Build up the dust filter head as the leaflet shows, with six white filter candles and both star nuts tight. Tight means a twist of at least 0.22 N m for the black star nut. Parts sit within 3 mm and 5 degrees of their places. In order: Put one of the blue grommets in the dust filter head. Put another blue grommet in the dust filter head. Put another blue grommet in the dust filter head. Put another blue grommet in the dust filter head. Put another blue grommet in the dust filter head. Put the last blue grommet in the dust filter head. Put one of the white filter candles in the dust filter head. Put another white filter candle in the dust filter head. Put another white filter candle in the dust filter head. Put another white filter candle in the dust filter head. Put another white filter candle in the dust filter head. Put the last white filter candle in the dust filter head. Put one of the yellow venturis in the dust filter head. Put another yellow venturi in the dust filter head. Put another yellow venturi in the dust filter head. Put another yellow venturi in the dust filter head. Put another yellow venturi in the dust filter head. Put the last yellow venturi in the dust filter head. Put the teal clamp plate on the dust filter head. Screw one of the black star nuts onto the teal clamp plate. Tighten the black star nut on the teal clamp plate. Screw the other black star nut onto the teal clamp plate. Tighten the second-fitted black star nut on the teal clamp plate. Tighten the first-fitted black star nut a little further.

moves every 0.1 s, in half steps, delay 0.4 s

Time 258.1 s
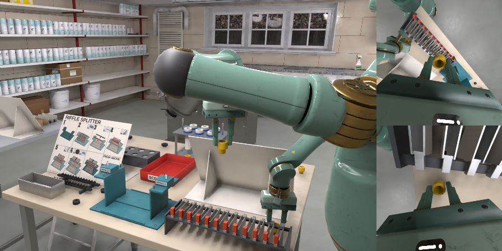C516 R576664492499600500401499510034e632568515 L524579466500600500401500486030e495520400

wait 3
R500488500
R500474500
R500458500
R498442499
R500424500e506456521
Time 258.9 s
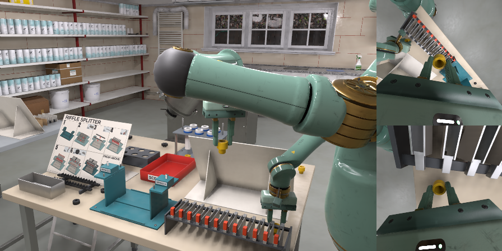C516 R576663491500600500401500510031e632568515 L524579466500600500401500486030e495520400

R502412501e509448523
R500406500e505440522
R500404500e505438519
R500404500e506438515
R502404501e508440512
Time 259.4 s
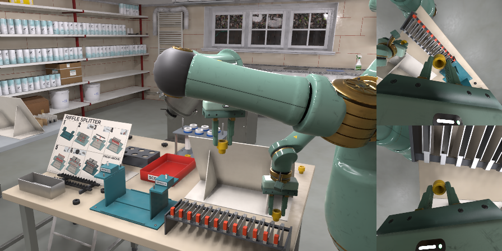C516 R575647492499600500401499511031e633560520 L524579466500600500401500486030e495520400

R501408498
R498410499
R500408500498496499500
R504406501500494497500
R514408509501492498500
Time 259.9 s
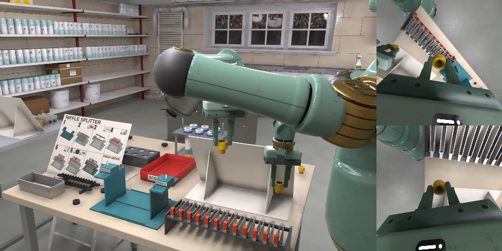C516 R575621492499600500401499510031e635543525 L524579466500600500401500486030e495520400

R522412518500492500500
R535422526498492499500
R548432537498490499500
R557450550500490500500
R565464556501492498500
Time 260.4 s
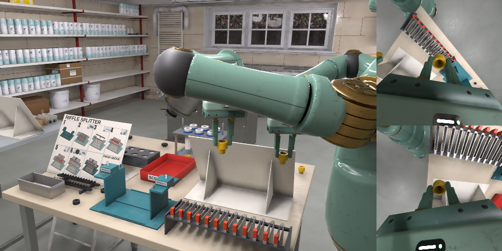C516 R577596493499600500400499505031e639526526 L524579466500600500401500486030e495520400

R570476560500492497500
R571486561500492497500
R571492561501492498500
R570496560501492498500
R565496559501492498500
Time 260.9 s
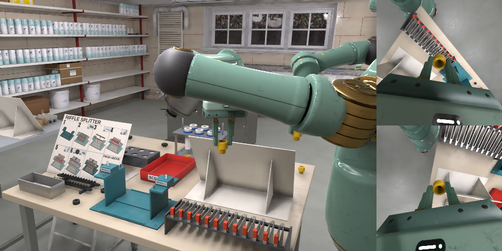C516 R590582504499600500400499498031e657515530 L524579466500600500401500486030e495520400

R561496555501492498500
R553496546500494500500
R545498537500496500500
R531498525501496498500
R520496517
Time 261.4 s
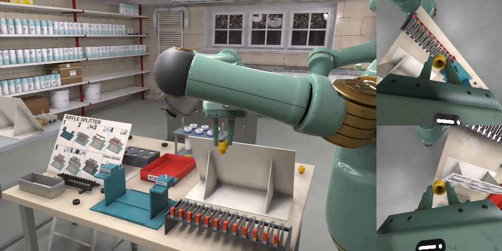C516 R610579522500600500401500489031e680515530 L524579466500600500401500486030e495520400

R509498508
R503500503
hold
hold
hold
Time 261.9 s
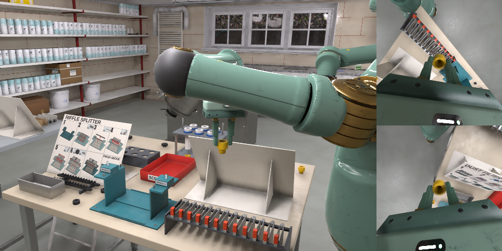C516 R619578529500600500401500485031e691515528 L524579466500600500401500486030e495520400

B500499501
B500497502
B500494503
B500491504
B500489506
B500486507
B500483508
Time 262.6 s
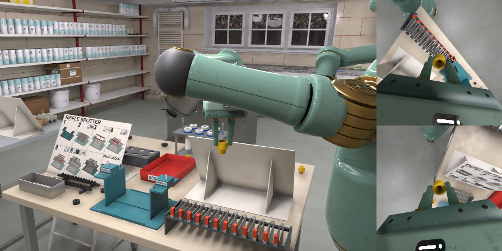C516 R620578530500600500401500485031e692515529 L524579466500600500401500485030e495520400

B500481510
B500479511
B500477512
B500474514
B501472515
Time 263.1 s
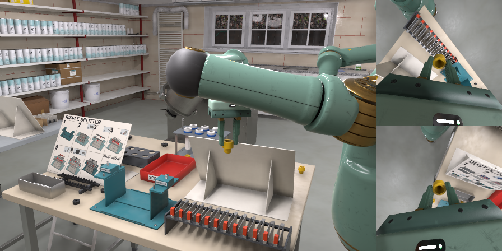C516 R622578533500600500401500483031e695515534 L528579467500600500401500483030e502520401

B501470516
B500468517
B500466518
B501463519
B501461520
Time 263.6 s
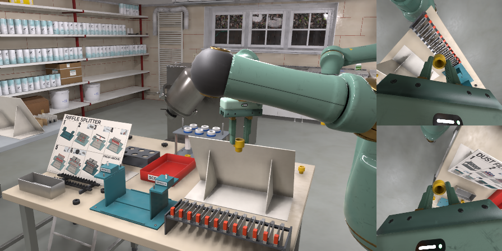C516 R628578541500600500402500478031e700515545 L538579470500600500402500478030e514520402

B500459521
B501458522
B501456523
B501454524
B501453525
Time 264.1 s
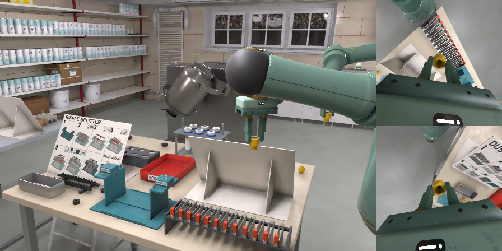C516 R635578553500600500404500471031e707515562 L550579476500600500404500471030e531520406

B501451525
B501449526
B501449527
B501448527
B501446528
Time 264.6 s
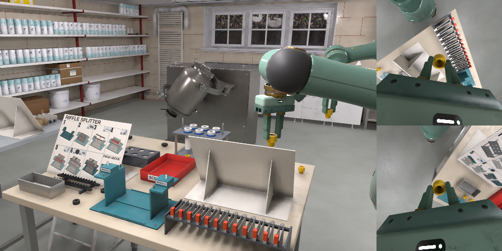C516 R643578568500600500407500462031e713515583 L565579483500600500407500462030e552520412

B501445529
B501445529
B501444529
B502443530
B502442530
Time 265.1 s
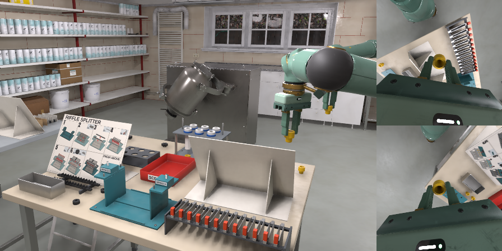C516 R650578586500600500412500453031e718515609 L582579494500600500412500453030e577520422

B501442530
B501442530
B501442530
B502441531
B502442531
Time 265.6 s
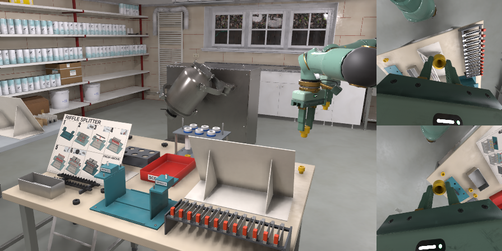C516 R656578607500600500418500443031e721515637 L598579507500600500418500443030e602520435

B501442530
B501442530
B502442530
B502443530
B501443530
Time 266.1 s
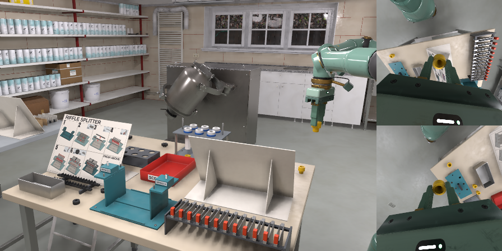C516 R659578629500600500425500434031e720515666 L614579523500600500425500434030e626520451

B501444529
B501445528
B501446528
B501447528
B501448527
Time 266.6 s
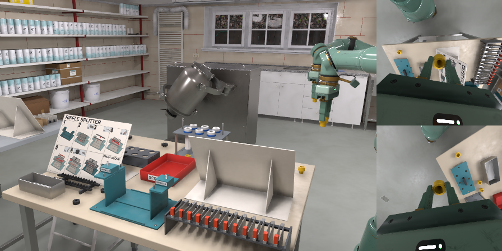C516 R660578650500600500433500425031e716515695 L627579540500600500433500425030e647520471

B501449526
B501450526
B501452526
B501454524
B501455523
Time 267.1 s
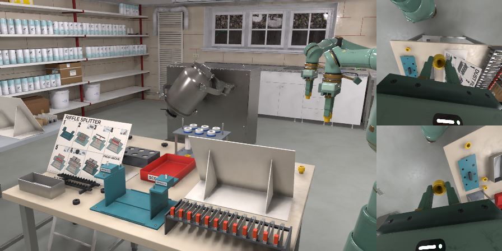C516 R658578671500600500442500419031e709515721 L638579558500600500442500419030e665520491

B501456523
B501459522
B501460521
B501462519
B500464518
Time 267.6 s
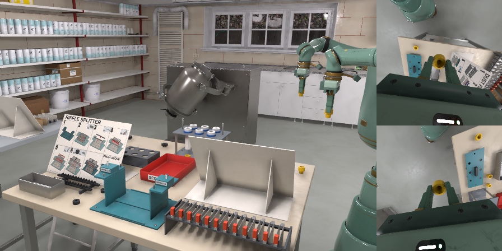C516 R655578687500600500449500414031e701515744 L645579573500600500449500414030e679520510

B500466518
B501468517
B500471515
B500473514
B500475513
